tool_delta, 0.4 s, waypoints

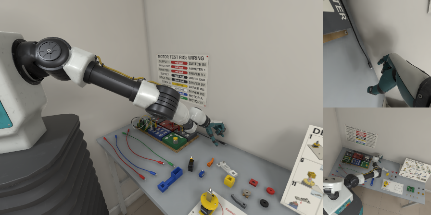R 281 528 710, 45 82 -35, 61 0 79, 55, tips 15 -1 124, 15 94 126, 6 44 74, -10 40 66, -21 39 59. Base. Camera 580, -3 41 91, 100 7 0

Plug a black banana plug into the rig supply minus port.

R516500520500500500499t500500500i500500500m500499499r500500500l500500500 B500500500
